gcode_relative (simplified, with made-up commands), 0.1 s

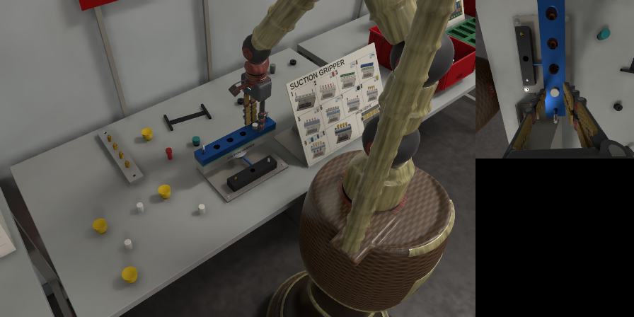R 470 5 147, 0 -1 -100, 99 -13 0, 39. Base. Camera -210 732 1018, 50 -47 -72, -69 -72 -1

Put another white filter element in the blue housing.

G91 G1 X0.1 Y0.5 Z4.0
